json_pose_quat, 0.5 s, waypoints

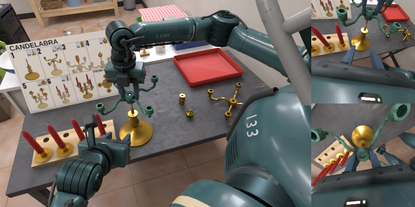R 489 32 207, 0 0 -100, -76 -65 0, 35. L 397 151 186, 50 -65 -57, -79 -61 0, 44. Base. Camera 91 284 635, 52 -48 -71, -70 -72 -3
{"right": {"position": [0.489, 0.032, 0.207], "rotation": [0.000, 0.908, -0.419, 0.000], "gripper": 0.035}, "left": {"position": [0.397, 0.151, 0.186], "rotation": [0.204, 0.797, -0.390, 0.414], "gripper": 0.044}, "base": [0.000, 0.000, 0.000]}

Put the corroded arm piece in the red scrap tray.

{"right": {"position": [0.489, 0.033, 0.222], "gripper": 0.000}}
